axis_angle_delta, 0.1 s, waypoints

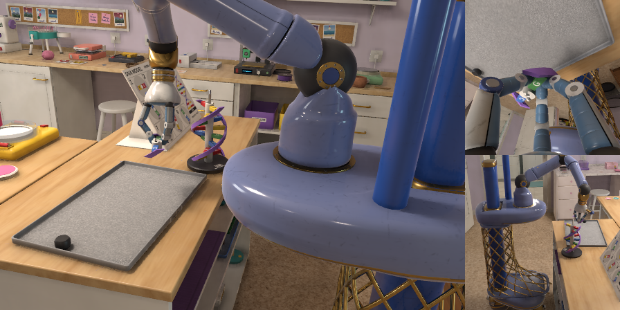R 443 -172 912, -7 29 -96, -96 -26 -1, 6, tips 0 -22 146, 5 2 146, -6 2 146. Base. Camera 84 736 1270, 17 -91 -38, -98 -20 4

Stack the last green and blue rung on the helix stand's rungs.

position: -0.5 -2.2 2.2; rotation: 0.01 0.07 1.00 8.1; gripper: 1.8; thumb: 0.0 2.2 -1.1; index: -2.7 -1.5 -2.3; middle: 2.8 -1.5 -2.4
base: 0.0 0.0 0.0
